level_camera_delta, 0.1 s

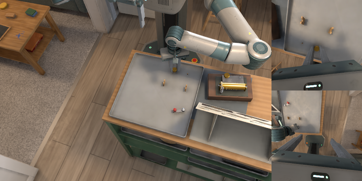R -141 769 764, 0 100 0, -90 0 43, 128. L 56 1075 690, 0 100 0, -99 0 -11, 24. Camera 1955, -12 87 47, 99 14 0

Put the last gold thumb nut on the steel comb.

R500500500 L500488501500494500493
